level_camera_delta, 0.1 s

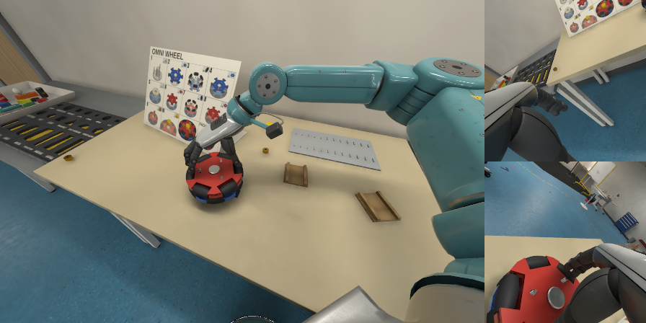R -68 294 286, -7 100 -1, -99 -7 -16, 96, tips 14 -13 122, 24 106 124, 6 106 126. L -478 209 -78, 0 100 0, 22 0 -98, 96, tips 15 13 123, 24 -101 126, 6 -106 125. Base. Head -23 44. Camera 382, 0 70 72, 100 0 0

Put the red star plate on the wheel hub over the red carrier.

R501501495500500500500t501502501i500500500m500500500 L500500500t500500500i500496498m500500500 E501500
